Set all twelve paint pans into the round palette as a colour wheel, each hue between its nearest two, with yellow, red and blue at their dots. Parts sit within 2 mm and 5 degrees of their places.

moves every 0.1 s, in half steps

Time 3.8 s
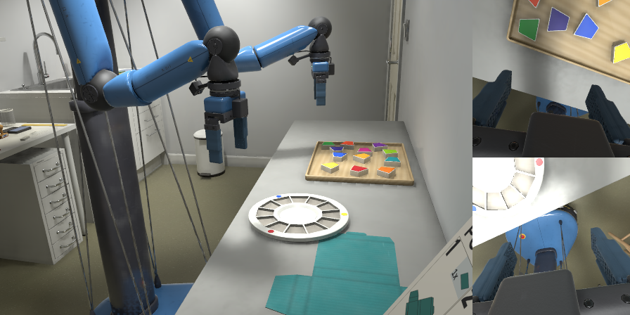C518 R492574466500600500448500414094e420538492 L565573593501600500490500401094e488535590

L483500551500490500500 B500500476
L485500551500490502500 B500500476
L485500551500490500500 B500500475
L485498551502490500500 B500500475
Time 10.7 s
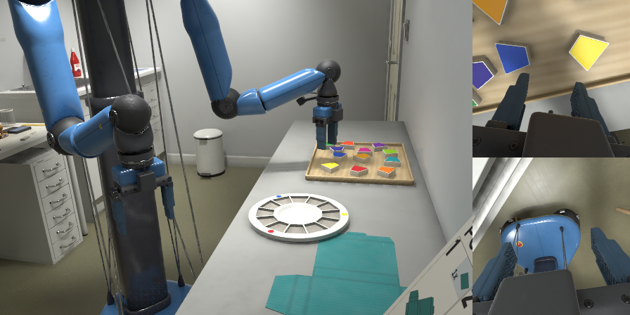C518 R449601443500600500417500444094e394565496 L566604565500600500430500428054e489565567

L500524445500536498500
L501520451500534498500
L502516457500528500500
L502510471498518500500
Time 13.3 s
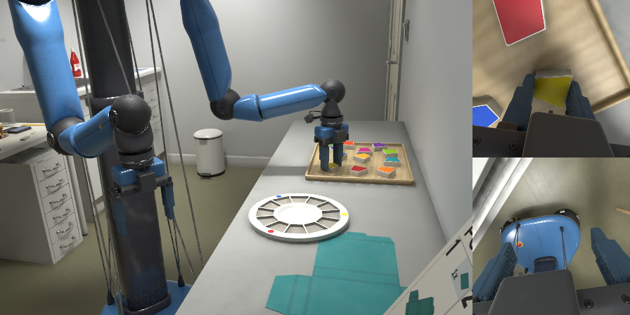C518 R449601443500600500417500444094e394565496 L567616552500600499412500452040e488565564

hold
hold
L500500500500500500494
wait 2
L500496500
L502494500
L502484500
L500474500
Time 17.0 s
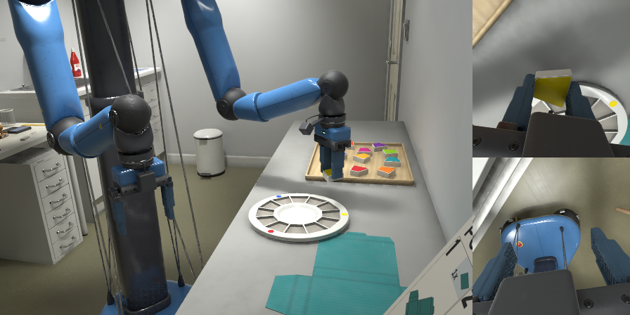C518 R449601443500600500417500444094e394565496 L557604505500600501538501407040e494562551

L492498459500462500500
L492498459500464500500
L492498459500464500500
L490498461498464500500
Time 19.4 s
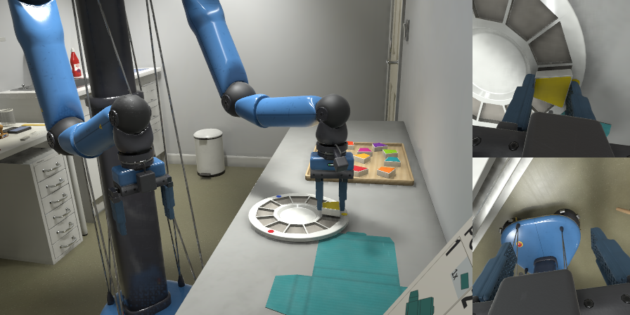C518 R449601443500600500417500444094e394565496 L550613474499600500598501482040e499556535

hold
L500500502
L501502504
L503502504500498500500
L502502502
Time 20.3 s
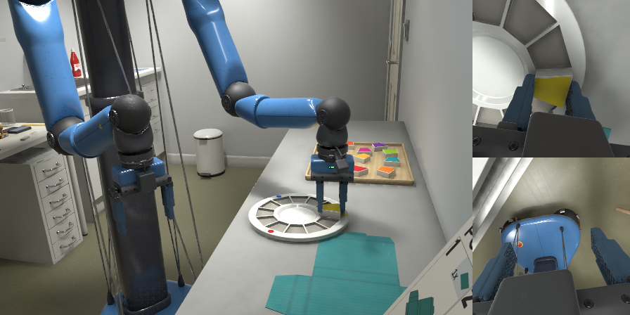C518 R449601443500600500417500444094e394565496 L551614474499600500598501483040e499556535

L500506500
L500508502
L498508502
L498506502
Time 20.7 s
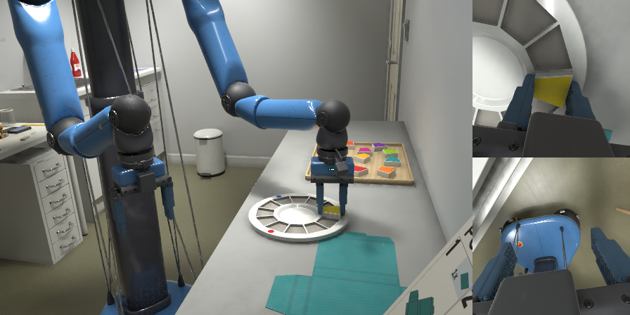C518 R449601443500600500417500444094e394565496 L551616474499600500598501483040e499556535

L498504502
L498504502
hold
L500500500500500500500
L500500502
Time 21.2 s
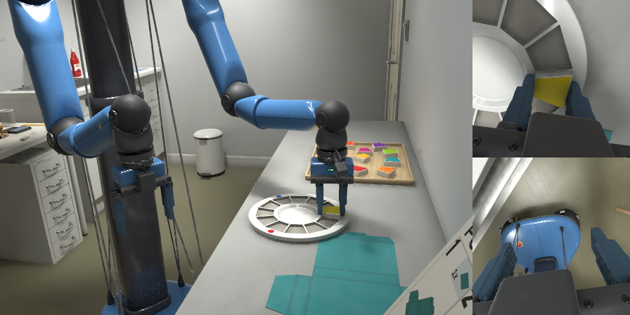C518 R449601443500600500417500444094e394565496 L551616474500600500598500483040e499556535

hold
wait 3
L500500502500500500514
L500500502502500500510
hold
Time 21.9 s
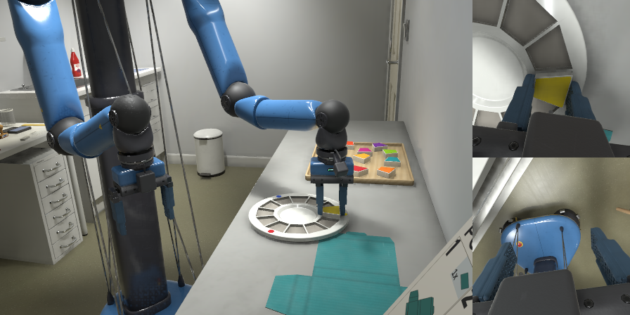C518 R449601443500600500417500444094e394565496 L551616474500600500598500482040e499556535

hold
hold
hold
hold
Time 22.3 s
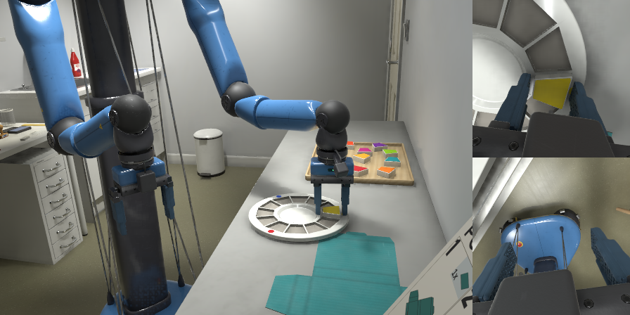C518 R449601443500600500417500444094e394565496 L551616474500600501598500482050e499556535

hold
hold
L498496500
L500490500
L500480500
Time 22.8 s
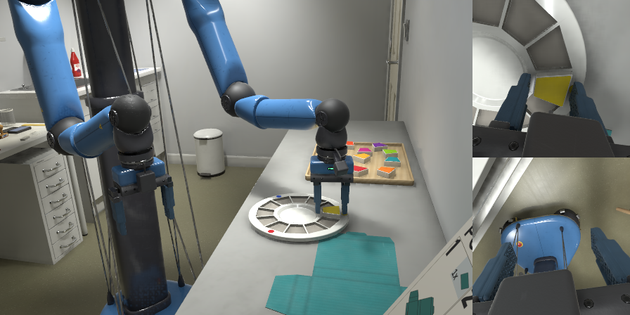C518 R449601443500600500417500444094e394565496 L551615474500600501598500482050e499556535

L502468500
L503464504498498500500
L504466512500494502505
L512476529500488502500
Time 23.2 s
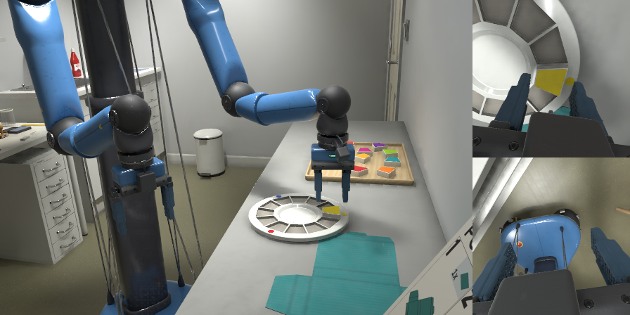C518 R449601443500600500417500444094e394565496 L552607476500600500599501486050e499556536

L523484545500480500500
L529494564500472500500
L535500578500468500497
L538500583500466500500
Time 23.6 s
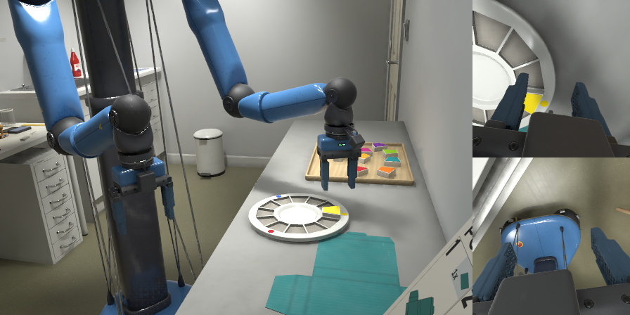C518 R449601443500600500417500444094e394565496 L558606488499600500600501504055e499558542

L538498581502466500500
L540500579502466500500
L540500579500466500500
L538502579500466500500
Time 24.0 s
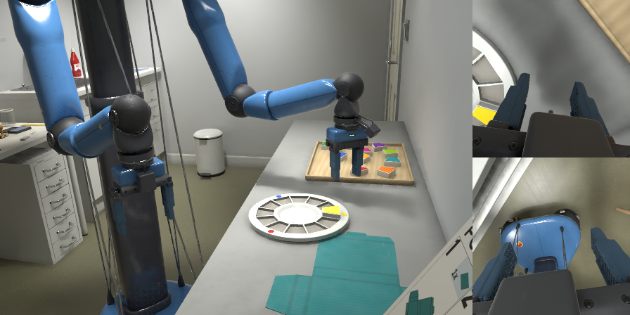C518 R449601443500600500417500444094e394565496 L568606508499600499594501533052e501560549

L536502582502466500500
L536502582502466500500
L536502582500464500500
L538502581500464500500
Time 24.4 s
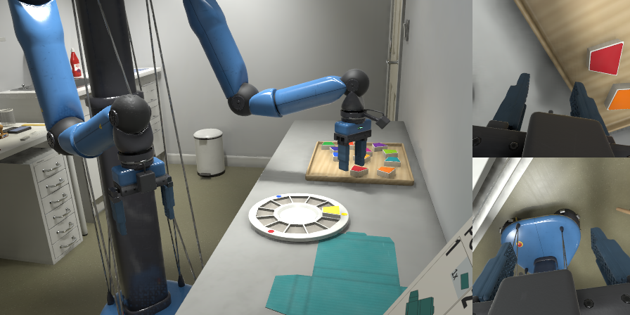C518 R449601443500600500417500444094e394565496 L577607526499600499582501557052e503560555

L537500577502468500500
L532504568502472500500
L524510555502476500500
L515512534500484498500
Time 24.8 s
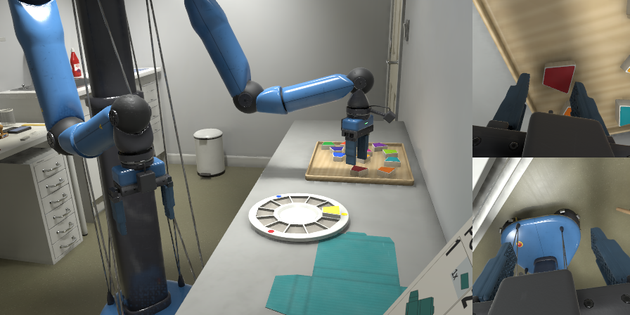C518 R449601443500600500417500444094e394565496 L583608540499600500569501572052e506559558

L509512517500494498500
L503508506
hold
L500500498
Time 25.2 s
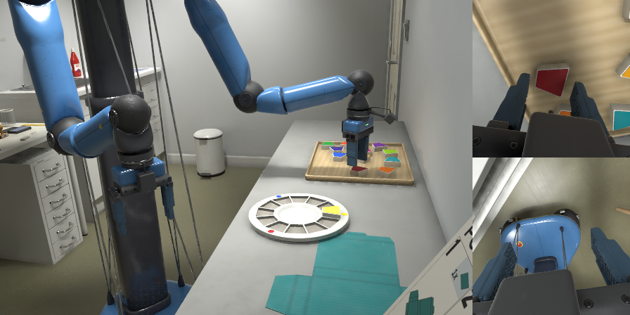C518 R449601443500600500417500444094e394565496 L584610541499600500568501573052e506559559

hold
L500500500
hold
L500500500
L502504500500498500500
L504508499
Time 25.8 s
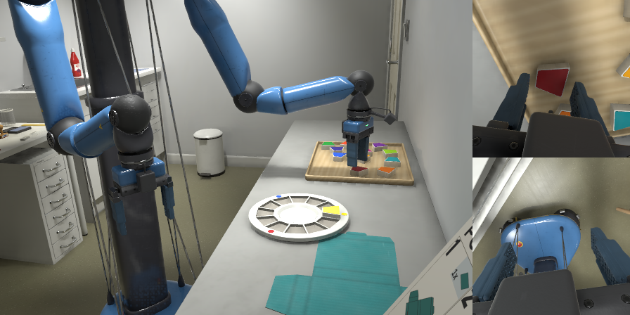C518 R449601443500600500417500444094e394565496 L584610541500600500568501574052e507559559

L504512499
L502518500
L502520500
L500518500
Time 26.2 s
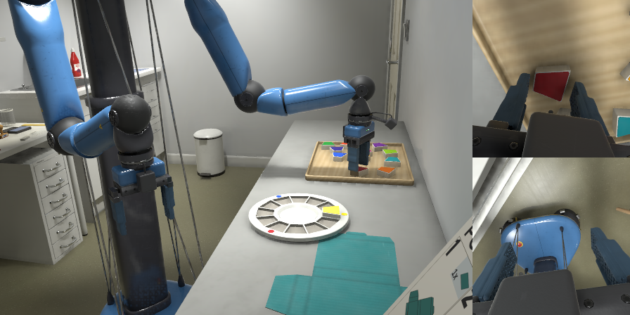C518 R449601443500600500417500444094e394565496 L585614541499600500568501574052e507559559

L500514500
L500508500
L500504500
hold
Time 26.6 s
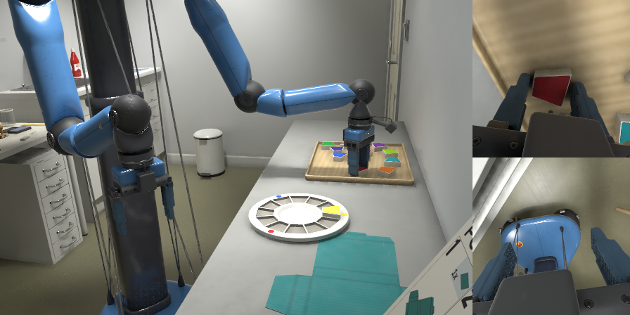C518 R449601443500600500417500444094e394565496 L585616541499600500568501574052e507559559

hold
L500498500500500500483
hold
hold
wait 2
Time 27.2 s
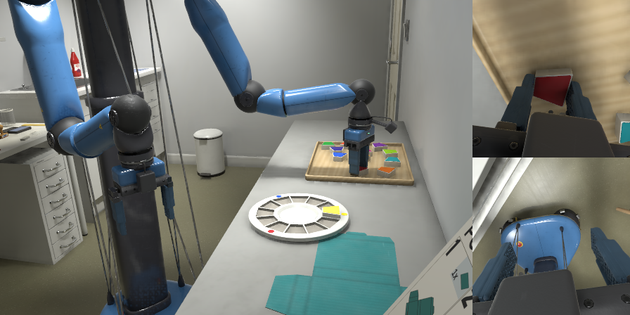C518 R449601443500600500417500444094e394565496 L585616541499600500568501574041e507559559

hold
hold
L500500500500500500494
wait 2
L500498500
L500494500
L498484500
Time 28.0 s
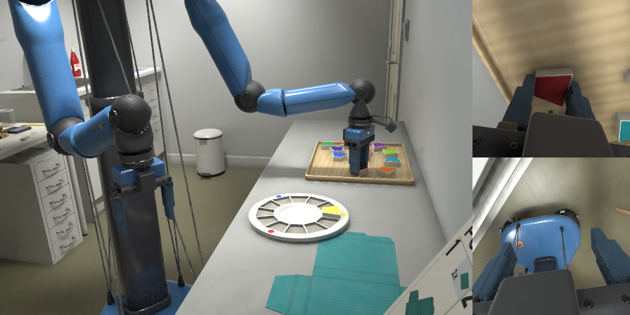C518 R449601443500600500417500444094e394565496 L585615540499600500568501574040e507559559

L498472500
L498462498
L498458498
L498464498500502500500
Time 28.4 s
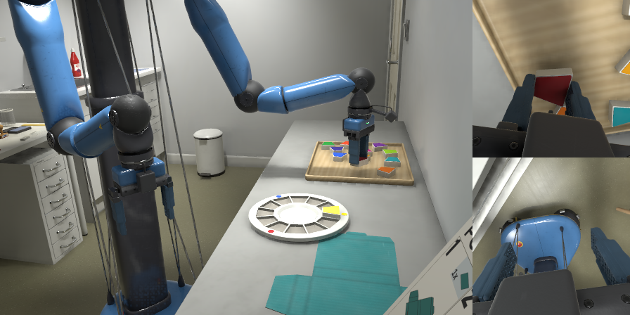C518 R449601443500600500417500444094e394565496 L585607540500600500568500574040e507559559

L498472498500504500500
L495482495500506500500
L493490491500510502500
L490496487500514502500
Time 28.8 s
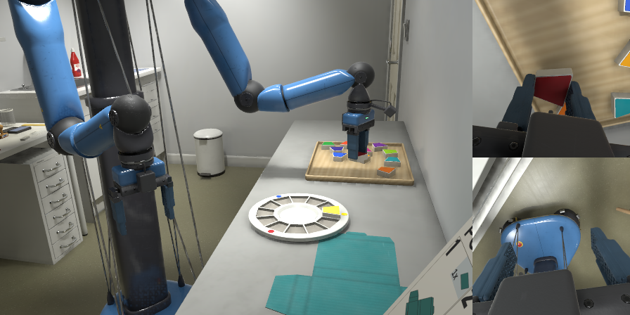C518 R449601443500600500417500444094e394565496 L583604539499600500572501569040e507559558

L490498485500516500500
L485500482500520500500
L481500479500524500500
L478500475500528500500
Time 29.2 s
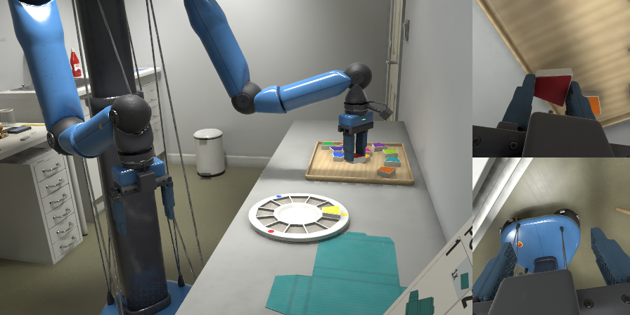C518 R449601443500600500417500444094e394565496 L580604534499600500583500556040e505559557

L476500471500532500500
L473500469500534500500
L473500468498536500500
L473500468498536500500
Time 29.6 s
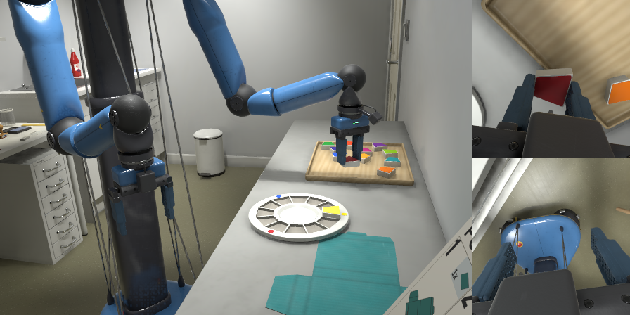C518 R449601443500600500417500444094e394565496 L574604528499600500594501533040e501561556

L473498469500536500500
L473498469500536500500
L473498468500536500500
L473498468500538500500
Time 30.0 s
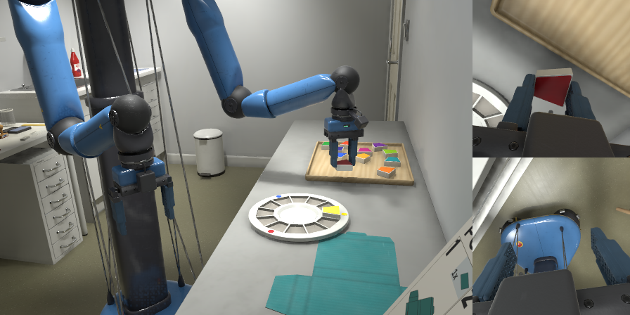C518 R449601443500600500417500444094e394565496 L568604521500600500600500505040e498562555

L475500467500538500500
L473500468500536500500
L473498468500536500500
L473498469498538502500
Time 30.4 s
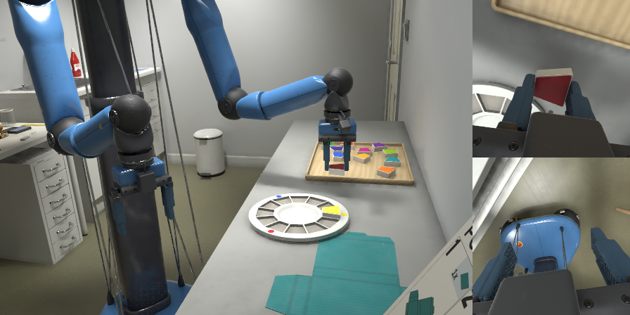C518 R449601443500600500417500444094e394565496 L562604514500600501597500477040e495562554

L473500469498536502500
L473500468500536500500
L475500465500538500500
L473498466500538500500
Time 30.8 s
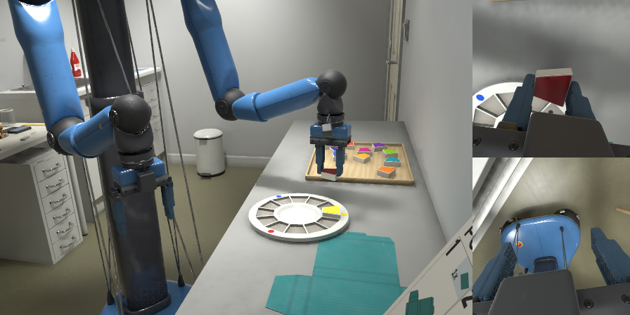C518 R449601443500600500417500444094e394565496 L556604506500600501587501450040e493562552

L473496468500536500500
L473498468500536500500
L473498468498536500500
L473498468498536500500
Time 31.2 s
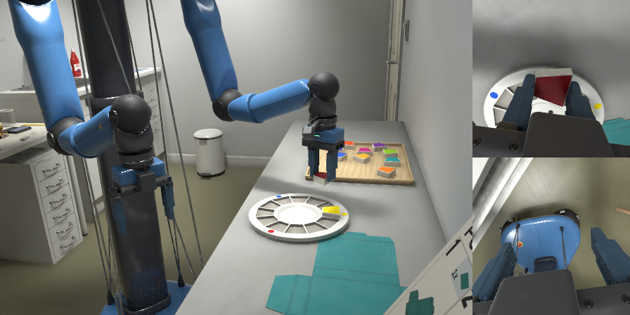C518 R449601443500600500417500444094e394565496 L550603499500600500570500428040e491563551

L475500467500538500500
L475500465500538500500
L473498466500536500500
L473498468500536500500
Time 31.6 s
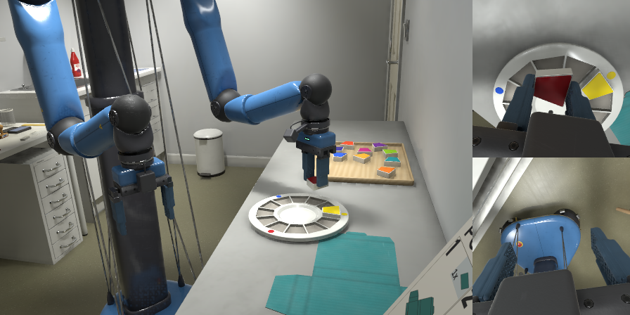C518 R449601443500600500417500444094e394565496 L544603492500600501546500411040e490562549

L475500467500538500500
L473500468498538500500
L473500468498536502500
L473500468500536502500
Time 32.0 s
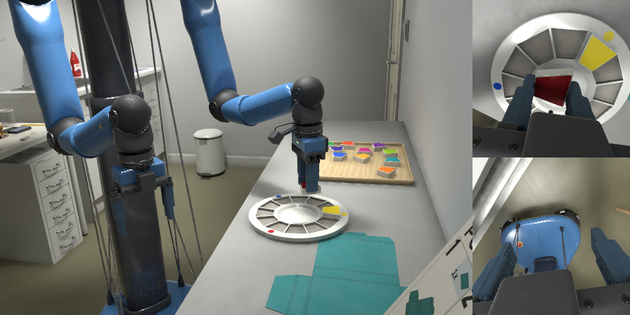C518 R449601443500600500417500444094e394565496 L538604485500600500519500402040e489562546

L473498468500536500500
L473498468500536500500
L473498468500538500500
L473500468500538500500
